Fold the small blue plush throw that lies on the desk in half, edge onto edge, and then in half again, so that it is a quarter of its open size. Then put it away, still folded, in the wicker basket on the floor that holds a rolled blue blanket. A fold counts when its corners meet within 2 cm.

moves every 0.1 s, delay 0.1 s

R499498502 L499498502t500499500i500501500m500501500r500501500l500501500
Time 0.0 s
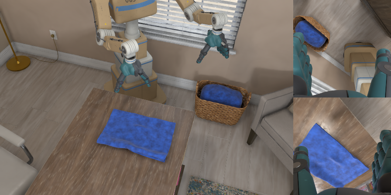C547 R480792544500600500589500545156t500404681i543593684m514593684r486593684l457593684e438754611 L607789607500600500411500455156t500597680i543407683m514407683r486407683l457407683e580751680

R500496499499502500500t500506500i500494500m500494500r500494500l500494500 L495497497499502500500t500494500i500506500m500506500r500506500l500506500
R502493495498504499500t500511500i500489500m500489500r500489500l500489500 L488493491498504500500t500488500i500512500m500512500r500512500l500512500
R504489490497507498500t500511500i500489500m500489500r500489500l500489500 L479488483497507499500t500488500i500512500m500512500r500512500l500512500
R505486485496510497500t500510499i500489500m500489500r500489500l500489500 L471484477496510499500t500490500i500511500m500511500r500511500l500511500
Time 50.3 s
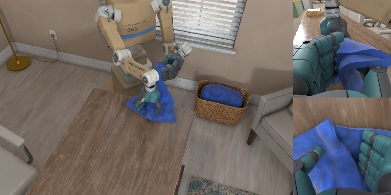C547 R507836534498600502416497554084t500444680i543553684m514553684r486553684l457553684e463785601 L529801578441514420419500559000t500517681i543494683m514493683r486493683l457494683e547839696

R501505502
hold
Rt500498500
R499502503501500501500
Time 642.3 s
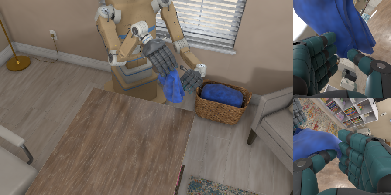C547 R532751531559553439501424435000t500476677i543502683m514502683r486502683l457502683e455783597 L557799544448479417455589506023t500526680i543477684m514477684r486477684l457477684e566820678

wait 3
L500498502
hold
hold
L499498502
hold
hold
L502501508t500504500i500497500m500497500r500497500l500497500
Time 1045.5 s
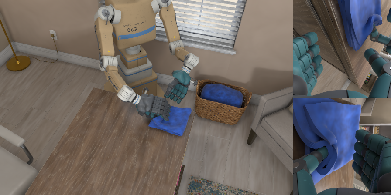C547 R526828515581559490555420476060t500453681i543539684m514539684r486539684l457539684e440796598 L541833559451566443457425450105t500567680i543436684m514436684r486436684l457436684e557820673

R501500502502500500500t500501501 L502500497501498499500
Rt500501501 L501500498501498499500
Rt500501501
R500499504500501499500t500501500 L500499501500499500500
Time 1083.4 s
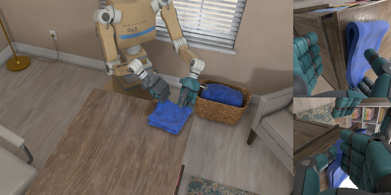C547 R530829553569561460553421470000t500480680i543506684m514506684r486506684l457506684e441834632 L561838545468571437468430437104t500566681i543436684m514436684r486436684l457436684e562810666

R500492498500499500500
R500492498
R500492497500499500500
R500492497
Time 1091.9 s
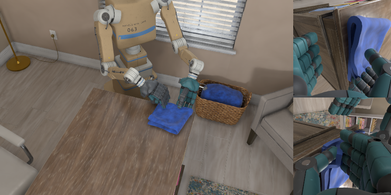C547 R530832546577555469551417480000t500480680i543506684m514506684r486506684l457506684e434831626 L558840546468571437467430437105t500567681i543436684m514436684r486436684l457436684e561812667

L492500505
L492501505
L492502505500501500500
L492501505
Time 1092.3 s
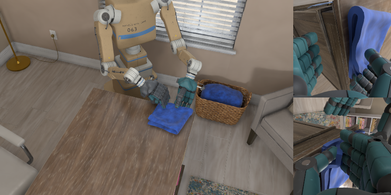C547 R530832546577555469551417480000t500480680i543506684m514506684r486506684l457506684e434831626 L555841548467571438466430437105t500567681i543436684m514436684r486436684l457436684e559814668

L493500504
L496499503
hold
hold
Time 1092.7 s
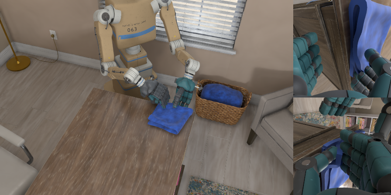C547 R530832546577555469551417480000t500480680i543506684m514506684r486506684l457506684e434831626 L553841549466571438466430438105t500567681i543436684m514436684r486436684l457436684e557815668

hold
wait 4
L497501503
L494504505
L493507505
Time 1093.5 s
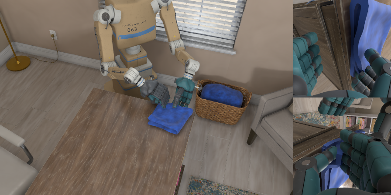C547 R530832546577555469551417480000t500480680i543506684m514506684r486506684l457506684e434831626 L552843549467571438466430438105t500567681i543436684m514436684r486436684l457436684e556816669

L494508504
L496507503
L498506503
L499503502500501500500
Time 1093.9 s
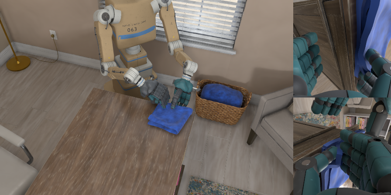C547 R530832546577555469551417480000t500480680i543506684m514506684r486506684l457506684e434831626 L550846550466571438466429438106t500568681i543436684m514436684r486436684l457436684e555819670

L499501502
Lt500499500
hold
Lt500498500
R500499502t500514495i500498498m500498498r500498498l500498498
R499500502t500504498i500507499m500507499r500507499l500507499 Lt500497500
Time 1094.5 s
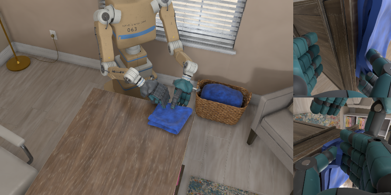C547 R530832546577555469551417480000t500480680i543506684m514506684r486506684l457506684e434831626 L550846550466571438466429438107t500569680i543436684m514436684r486436684l457436684e555819670

R500498502499500498500t500497500i500513500m500513500r500513500l500513500
R500496501499500496500t500495500i500512500m500513500r500513500l500512500 Lt500497500
R500495501499500496500t500493501m500511500r500512500 Lt500496500
R500494502498500496500t500494501i500504500m500505500r500505500l500504500
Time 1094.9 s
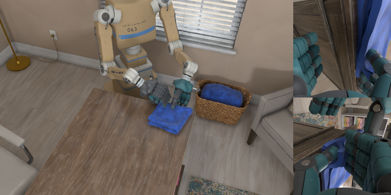C547 R530832547579552468548414480015t500478680i543519684m514519684r486519684l457519684e433832627 L550846550466571438466429438107t500569680i543436684m514436684r486436684l457436684e555819670

R498495502498500497500t500495501m500501500r500502500
R496496503499500498500t500497500 Lt500496500
R495496504t500499500
R493498504
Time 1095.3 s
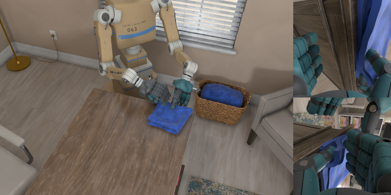C547 R529831547581548467545412482020t500475681i543521684m514521684r486521684l457521684e430833629 L550846550466571438466429438106t500568680i543436684m514436684r486436684l457436684e555819670

R491499504t500501500
R490500505500500501500
R490501506501500502500 Lt500496501
R490502506501500503500t500501500
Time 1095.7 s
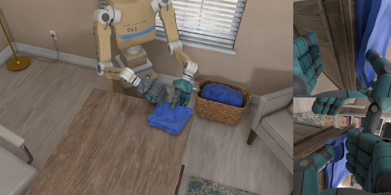C547 R524831549580550467546413481020t500475680i543521684m514521684r486521684l457521684e426834630 L550846550466571438466429438106t500568680i543436684m514436684r486436684l457436684e555819670

R489502506
R488502506501500502500
R487501506501500502500
R487500506501499502500 Lt500496501
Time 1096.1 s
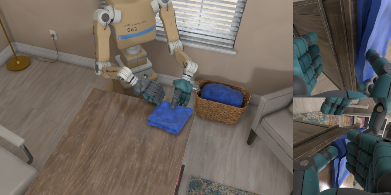C547 R519833551579553468549415480019t500476680i543521684m514521684r486521684l457521684e422835631 L550846550466571438466429438106t500568680i543436684m514436684r486436684l457436684e555819670

R488498505501499502500
R491497504501500502500
R495497503
hold
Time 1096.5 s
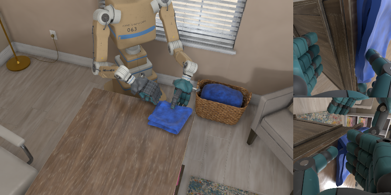C547 R515833553577555469551417479019t500476680i543521684m514521684r486521684l457521684e418834630 L550846550466571438466429438105t500567680i543436684m514436684r486436684l457436684e555819670

hold
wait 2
R498493499500501500500t500497500i500502500m500502500r500502500l500502500 L500495503
R495489496500502500500t500491500i500508500m500508500r500508500l500508500 L500490504
R494487495500502500500t500486500i500514500m500514500r500514500l500514500 L499488504
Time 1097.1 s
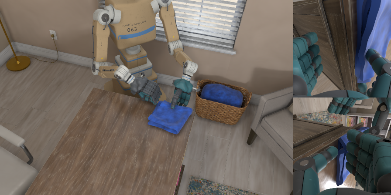C547 R514831552577555468551417479020t500476680i543522684m514522684r486522684l457522684e417833629 L550845550466571438466429438105t500567681i543436684m514436684r486436684l457436684e555819670

R495488495500503500500t500482500i500517500m500517500r500517500l500517500 L498488505500501500500t500497500
R497488494500503500500t500480500i500518500m500518500r500518500l500518500 L496489506500502500500t500499500
R498488493500503499500t500482500i500516500m500516500r500516500l500516500 L494492508500503500500t500502500
R499488492500503499500 L491494508500504500500
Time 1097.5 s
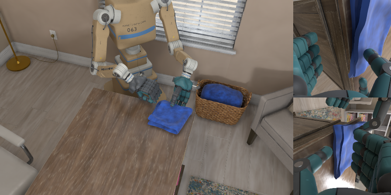C547 R512827549576555465550417476056t500458681i543541684m514541684r486541684l457541684e416831626 L548841552465571439464430439103t500565681i543436684m514436684r486436684l457436684e555819671

R500488493500503499500 L490495509500504500500
R501488493501503499500 L491496509500504500500
R502488493501504499500 L491497509500504500500
R503488493501504499500 L490499508500504501500
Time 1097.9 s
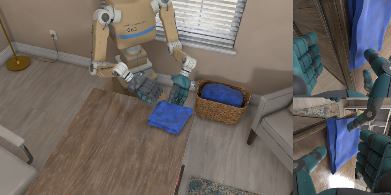C547 R512822545575554463547416473073t500449681i543548684m514548684r486548684l457548684e416828623 L544840556462571441461430441104t500566681i543436684m514436684r486436684l457436684e553821672

R504489493501504499500 L490500508500504501500
R506490493501504499500 L492501507500504500500
R507491494501503499500 L493501506500503500500
R506493496500503500500 L495502505500502500500
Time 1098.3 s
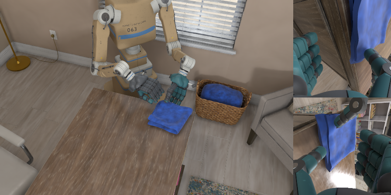C547 R514818541574554459544416468074t500449681i543548684m514548684r486548684l457548684e420826620 L540840558458571443458430443104t500566681i543436684m514436684r486436684l457436684e552822673

R505493498500502500500 L496502503500502500500
R504494498500502500500 L497502502
R504494498 L497502502
R505495499500501499500 L498504502
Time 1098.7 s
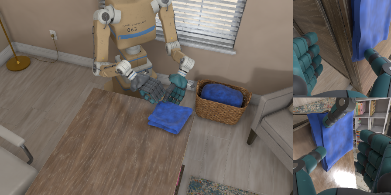C547 R516816539573554458543416467074t500449681i543548684m514548684r486548684l457548684e423826619 L539842559457571444456430444104t500566681i543436684m514436684r486436684l457436684e551823673

R505495499501501499500 L499504501
R504496499501501500500 L499504500
R504496500500501500500 L498504499
R503497500 L498505499500501500500
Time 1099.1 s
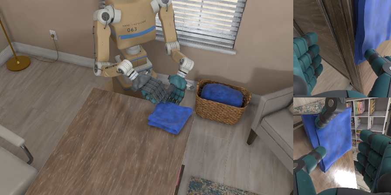C547 R518815538572554457542416465074t500449681i543548684m514548684r486548684l457548684e425825618 L538845559457571444457430444104t500566681i543436684m514436684r486436684l457436684e550823673

R503497501 L499504500t500501499
L500502500t500501499
hold
L500500501
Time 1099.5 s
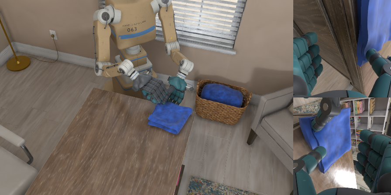C547 R519815538572554457542416465074t500449681i543548684m514548684r486548684l457548684e426825618 L538846558456571444456429445106t500568680i543436684m514436684r486436684l457436684e550823673

hold
R500498499t500503500i500497500m500497500r500497500l500497500
R501498491499502499500t500508500i500491500m500491500r500491500l500491500
R502497483499504499500t500512500i500488500m500488500r500488500l500488500 Lt500498501
R504497477499505499500t500503500i500499500m500499500r500499500l500499500
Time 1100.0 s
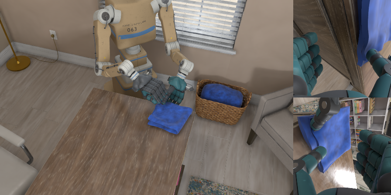C547 R519815535572553455540416465066t500452681i543544684m514544684r486544684l457544684e427824617 L538846558456571444456429445107t500569680i543436684m514436684r486436684l457436684e550823673

R506497475499505498500t500506499i500498499m500498499r500498499l500498499
R509498475499505498500t500502500i500497500m500497500r500497500l500497500 Lt500497501
R512499476499506499500t500505500i500495500m500495500r500495500l500495500
R515498478498506499500t500505500i500495500m500495500r500495500l500495500 Lt500497500
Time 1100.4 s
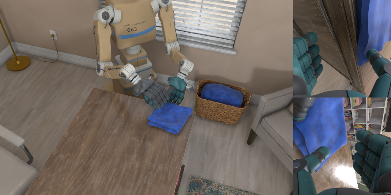C547 R522815523570551450536414463056t500457680i543539684m514539684r486539684l457539684e433820613 L538846558457571444456429445107t500569680i543436684m514436684r486436684l457436684e550823673

R517498479498505499500t500506499i500498500m500498500r500498500l500498500 Lt500497500
R518499479499505500500t500513497i500495499m500495499r500495499l500495499
R520500481499505500500t500502500i500499500m500499500r500499500l500499500
R521501483499505499500t500499501
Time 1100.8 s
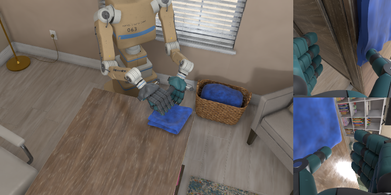C547 R529815513566550444533414461044t500465679i543535683m514535683r486535683l457535683e442814610 L538846558456571444456429445106t500568680i543436684m514436684r486436684l457436684e550823673

R521502484499505499500t500496501
R518501488499504500500
R515501492499503500500
R511500495 Lt500497501
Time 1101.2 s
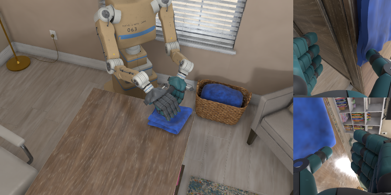C547 R538817505563550440530414459046t500463680i543535684m514535684r486535684l457535684e451809609 L538846558456571444456429445106t500568680i543436684m514436684r486436684l457436684e550823673

R509500496500502500500
R509500497
R509500497500501500500 Lt500496500
R508500497499502500500
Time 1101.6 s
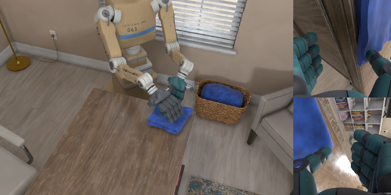C547 R542818503562550439529414459047t500462680i543535684m514535684r486535684l457535684e455806608 L538846558456571444456429445106t500568681i543436684m514436684r486436684l457436684e550823673

R508499497
R505500500500501500500
hold
hold
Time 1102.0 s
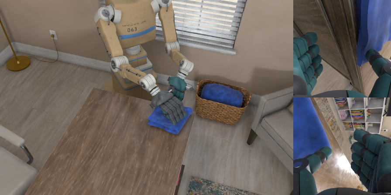C547 R544819501560550438528414458047t500462680i543535684m514535684r486535684l457535684e457805608 L538846558456571444456429445105t500567680i543436684m514436684r486436684l457436684e550823673

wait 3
R500497502
hold
hold
R500501500
R501505498
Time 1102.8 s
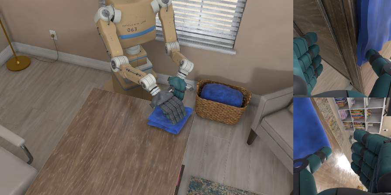C547 R544819501560550438528413458047t500462680i543535684m514535684r486535684l457535684e457804608 L537846558456571444456429445105t500567680i543436684m514436684r486436684l457436684e550823673

R501508497
R500507498 Lt500497501
R500505500
R501502500
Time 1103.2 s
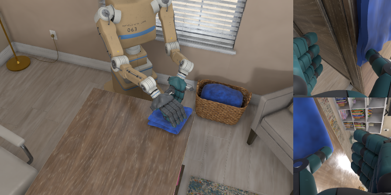C547 R545823499560549438528413458047t500462680i543535684m514535684r486535684l457535684e458804608 L537846558456571444456429445106t500568680i543436684m514436684r486436684l457436684e550823673

R503500500
R504498500
R505498500 L500497502
R505497499 L501495502
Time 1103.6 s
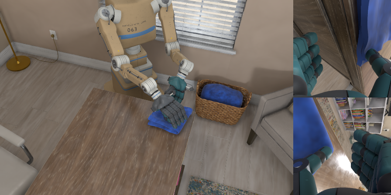C547 R546824498560550438528413458047t500462680i543535684m514535684r486535684l457535684e459801607 L538846558456571444456429445105t500567681i543436684m514436684r486436684l457436684e550823673

R505497499 L501492501t500497500
R504497500 L502490501
R504497501 L503489501
R503498501 L504491500t500500499
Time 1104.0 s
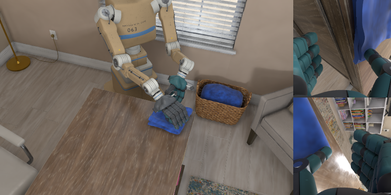C547 R549823496560550438528413458047t500462680i543535684m514535684r486535684l457535684e461798606 L539843558457571445456430444103t500565681i543436684m514436684r486436684l457436684e551822672

R503498500 L503493500t500502500
R503497500 L503495500
hold
hold
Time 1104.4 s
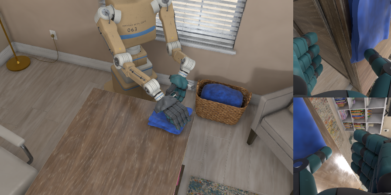C547 R550823495560550438528413458047t500462680i543535684m514535684r486535684l457535684e463796606 L540841557457571445456430444105t500567681i543436684m514436684r486436684l457436684e552821671

hold
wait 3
R499498504
hold
hold
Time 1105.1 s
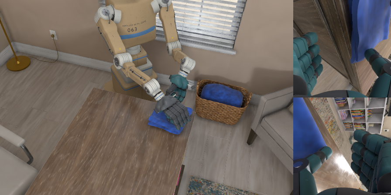C547 R550823495560550438528413458047t500462680i543535684m514535684r486535684l457535684e463796606 L540841557457571445456430444105t500567681i543436684m514436684r486436684l457436684e552821671

hold
R499492503
R498487503
R495486504
R493491506
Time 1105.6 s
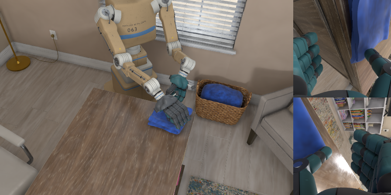C547 R550820495560549437528413459047t500462680i543535684m514535684r486535684l457535684e462796605 L540841557457571445456430444105t500567681i543436684m514436684r486436684l457436684e552821671

R492498507
R493503507
R495506505
R499506503
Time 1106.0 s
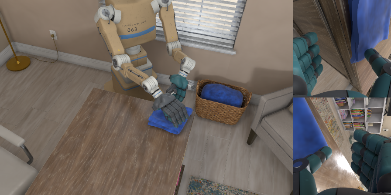C547 R546821497560550437528414458047t500462680i543535684m514535684r486535684l457535684e459801607 L540841557457571445456430444105t500567681i543436684m514436684r486436684l457436684e552821671

R501505502
R502504502
R503500501
R504498500
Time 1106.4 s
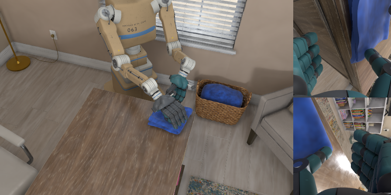C547 R547824497560550438528414458047t500462680i543535684m514535684r486535684l457535684e460800607 L540841557457571445456430444105t500567681i543436684m514436684r486436684l457436684e552821671

R505497499
R505497500
R504497500
R503497500
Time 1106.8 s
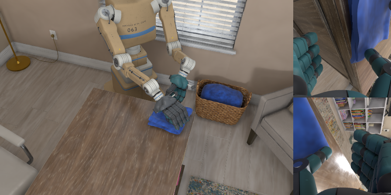C547 R549824496560550438528414458047t500462680i543535684m514535684r486535684l457535684e463796606 L540841557457571445456430444105t500567681i543436684m514436684r486436684l457436684e552821671

R504497501
R504497502
R504496501
R502498502
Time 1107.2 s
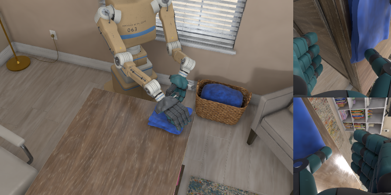C547 R552824494560549438528413458047t500462680i543535684m514535684r486535684l457535684e465792605 L540841557457571445456430444105t500567681i543436684m514436684r486436684l457436684e552821671

hold
R499497504
hold
hold
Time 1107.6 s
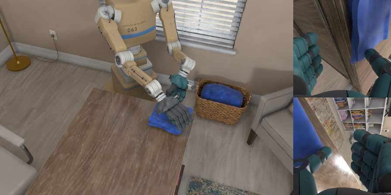C547 R552824494560550438528413458047t500462680i543535684m514535684r486535684l457535684e465791605 L540841557457571445456430444105t500567681i543436684m514436684r486436684l457436684e552821671

R498491505 L503488507499500501500t500495500i500505500m500505500r500505500l500505500
R496484507 L507478513498500501500t500490500i500511500m500511500r500511500l500511500
R489480511500499500500 L510470517497500502500t500489500i500511500m500511500r500511500l500511500
R481482516500498500500 L511468519497500502500t500489500i500511500m500511500r500511500l500511500
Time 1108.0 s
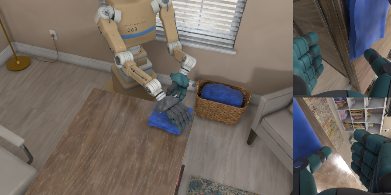C547 R551820495560550438528413458047t500462680i543535684m514535684r486535684l457535684e463795605 L542835560456569443457428445094t500563681i543442684m514442684r486442684l457442684e555822674

R472488519500497501500 L510470518498501502500t500489500i500512500m500512500r500512500l500512500
R468493522501496501500 L508473516498501503500t500489500i500512500m500512500r500512500l500512500
R466496522501496501500 L508475514497501503500t500488500i500511500m500511500r500511500l500511500
R466496523501496501500 L508476514497501502500t500489500i500505500m500505500r500505500l500505500
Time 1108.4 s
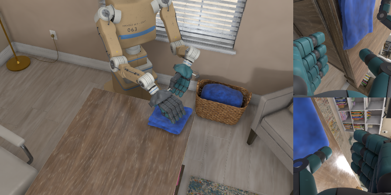C547 R539816503562551440531414459047t500462680i543535684m514535684r486535684l457535684e450808608 L546823568454566440460425448070t500552681i543456684m514456684r486456684l457456684e562822677

R466496523502496501500 L508476514498501502500t500495500i500503500m500503500r500503500l500503500
R466497523502495501500 L507476513498501502500t500500499
R466500523501495501500 L507476511498501502500t500497499i500503499m500503499r500503499l500503499
R466503523501496501500 L506476509498501501500t500497500i500501500m500501500r500501500l500501500
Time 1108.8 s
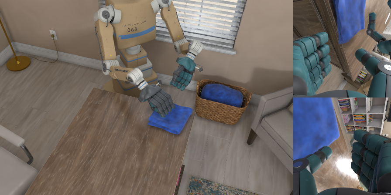C547 R524815513565552445534415460047t500462680i543535684m514535684r486535684l457535684e435816611 L550813573451562439461422451060t500545680i543460684m514460684r486460684l457460684e570820679

R467505524502496502500 L505476508498501501500t500496500i500502500m500502500r500502500l500502500
R468505524502495502500 L505476507498500502500t500493499i500503500m500503500r500503500l500503500
R471505522502496501500 L505478506t500499500i500499500m500499500r500499500l500499500
R474505519502496501500 L504480505498500501500i500499500m500499500r500499500l500499500
